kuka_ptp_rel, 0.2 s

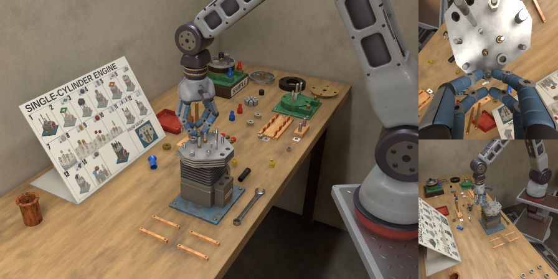R joints 30 23 107 0 50 -48, 733 -255 187, 0 0 -100, 95 31 0, 13, tips 19 -15 145, 18 14 146, -18 8 142, -18 -8 143. Torso joints 399. Base. Camera 752 756 761, -4 -85 -52, -100 5 0

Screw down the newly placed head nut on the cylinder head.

PTP_REL {A1 0.53, A2 0.19, A3 -0.27, A4 3.16, A5 -0.21, A6 -25.88}
GRIP(12.4)
